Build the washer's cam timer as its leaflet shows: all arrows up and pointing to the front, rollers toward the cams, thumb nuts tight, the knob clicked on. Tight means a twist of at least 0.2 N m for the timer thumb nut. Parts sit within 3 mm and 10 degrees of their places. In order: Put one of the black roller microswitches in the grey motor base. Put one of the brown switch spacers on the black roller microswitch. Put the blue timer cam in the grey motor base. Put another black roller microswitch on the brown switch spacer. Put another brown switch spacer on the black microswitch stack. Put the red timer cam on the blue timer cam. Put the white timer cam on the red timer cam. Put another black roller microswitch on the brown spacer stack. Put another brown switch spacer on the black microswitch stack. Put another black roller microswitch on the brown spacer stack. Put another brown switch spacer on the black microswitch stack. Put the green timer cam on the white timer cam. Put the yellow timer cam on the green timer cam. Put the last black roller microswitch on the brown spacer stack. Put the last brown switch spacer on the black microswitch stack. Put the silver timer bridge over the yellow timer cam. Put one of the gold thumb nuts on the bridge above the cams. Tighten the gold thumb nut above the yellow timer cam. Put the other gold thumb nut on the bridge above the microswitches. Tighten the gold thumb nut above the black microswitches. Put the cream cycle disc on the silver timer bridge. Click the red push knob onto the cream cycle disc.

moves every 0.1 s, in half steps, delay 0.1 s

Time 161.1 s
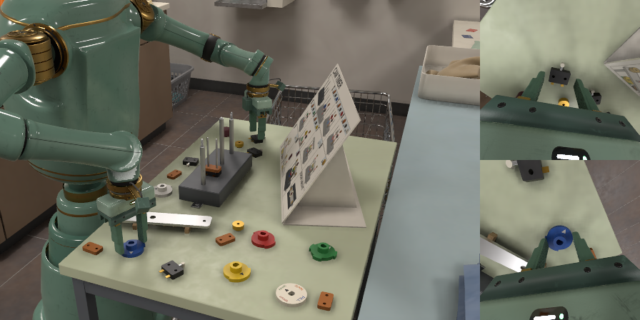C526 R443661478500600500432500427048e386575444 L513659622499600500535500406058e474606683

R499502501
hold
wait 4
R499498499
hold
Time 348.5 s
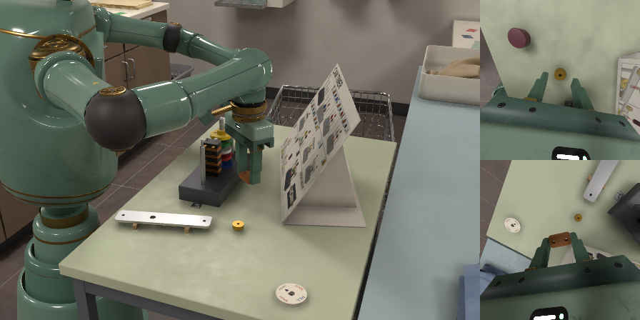C526 R503622486501600500447501585040e455570432 L499655611499600500584501446046e446592659

R465490600501464501500
R468492598501464501500
R469492596501466501500
R468494598501466501500
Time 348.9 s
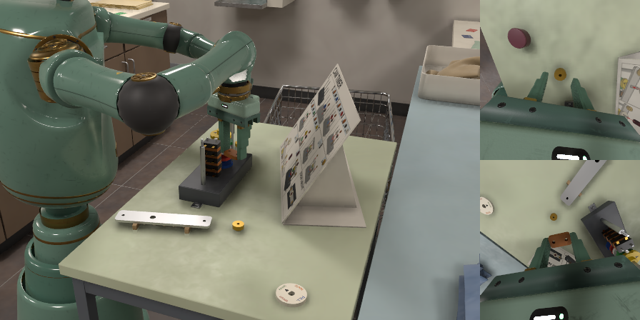C526 R495620507501600500426501568040e466567441 L499655611499600501584501446046e446592659

R466496599501466501500
R466494596501466501500
R468492592501470501500
R471494587503476500500
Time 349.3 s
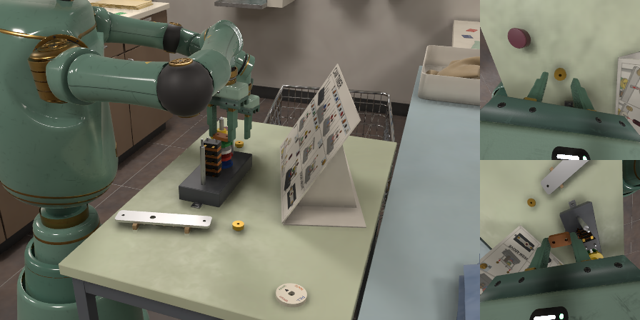C526 R489619528500600499412500547040e478565456 L499655611499600501584501446046e446592659

R476500577501484499500
R480514561500492500500
R487528542
R495534521
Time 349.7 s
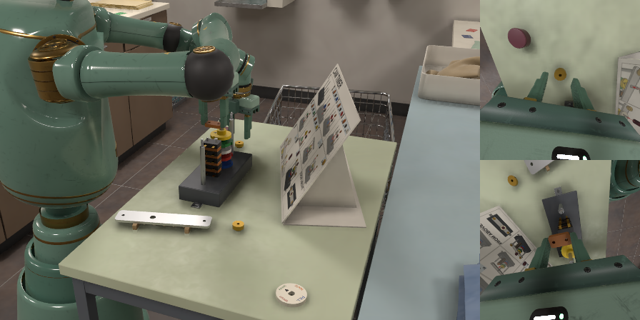C526 R483619544500600499406500535040e486565472 L499655611499600500584501446046e446592659

R498532507503500500500
R499522501
R499512501
R499506501
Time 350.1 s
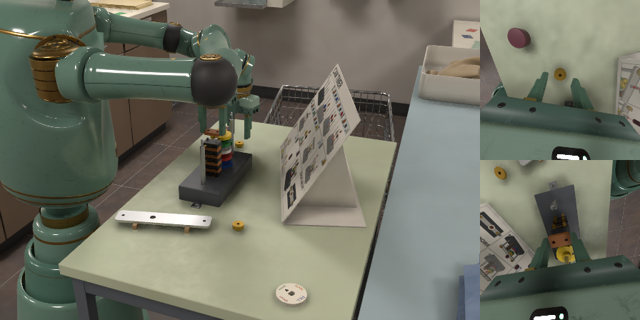C526 R483626547500600500406500535040e487569475 L499655611499600500584501446046e446592659

hold
R499500499
hold
hold
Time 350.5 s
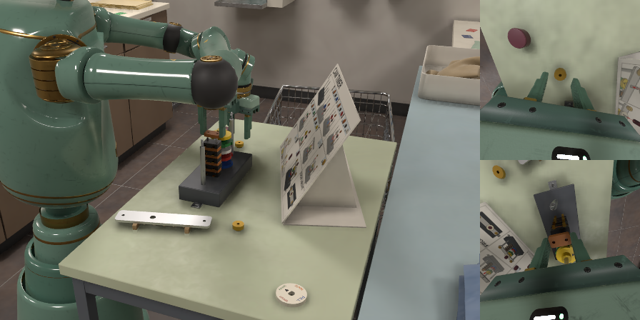C526 R483627547500600500406500535040e487570475 L499655611499600500584501446046e446592659

R497500500
R494502500
R494504500
R497504500
R499504501
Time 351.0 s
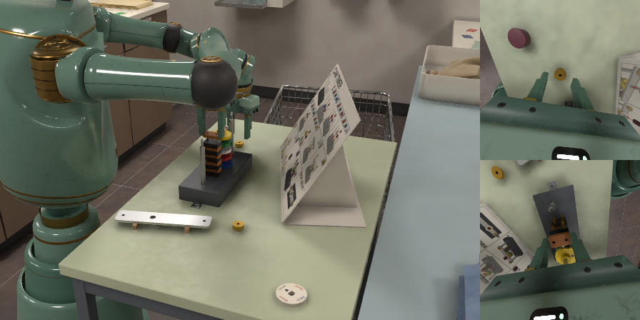C526 R482627547500600500406500535040e487570475 L499655611499600500584501446046e446592659

R499506501
R500506500
R500506500
R500506500
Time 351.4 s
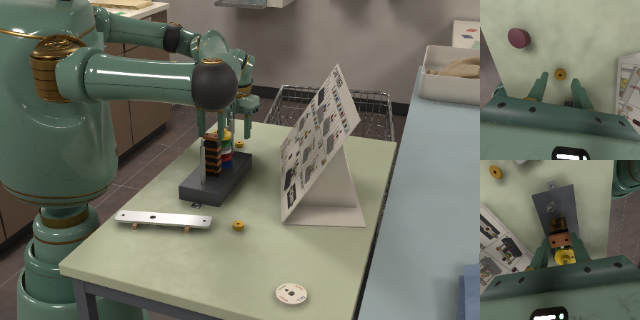C526 R482629547500600500406500535040e487571475 L499655611499600500584501446046e446592659

R500506500
R497506500
R497504500
hold
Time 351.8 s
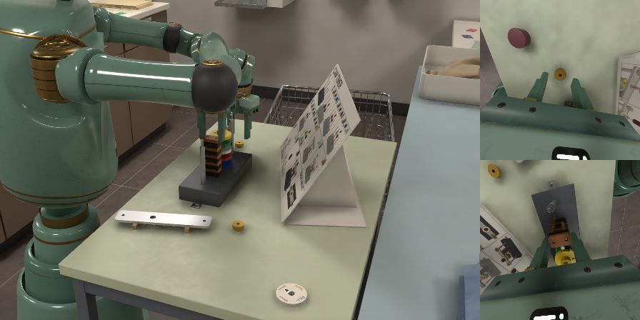C526 R482630547500600500406500535040e487572475 L499655611499600500584501446046e446592659

R499500501
hold
hold
R500500500500500500518
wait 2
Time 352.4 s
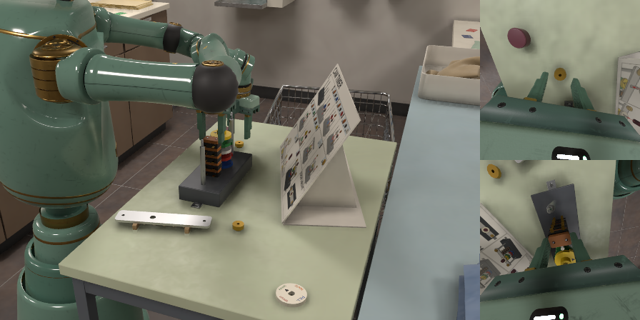C526 R482631547500600500406500535047e487572475 L499655611499600500584501446046e446592659

hold
R497486500
R497462500
R497444500
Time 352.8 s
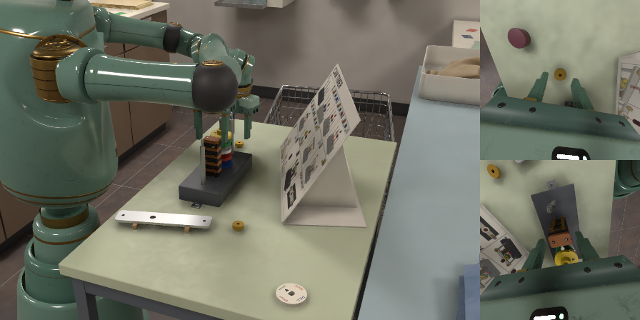C526 R482630547500600500406500535058e487571475 L499655611499600500584501446046e446592659

R497440500
R497454500
R499476499
hold
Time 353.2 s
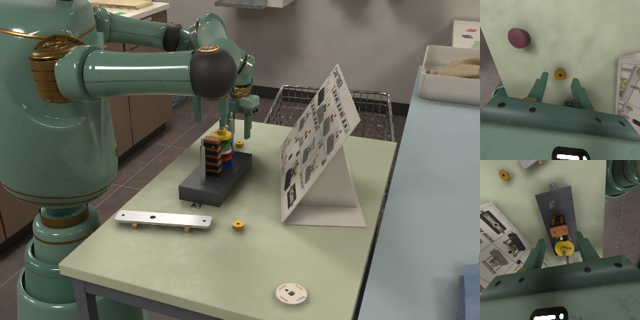C526 R482618547500600500406500535058e487565475 L499655611499600500584501446046e446592659

hold
hold
R499502501 L500500500
Re499496501 Le494506497
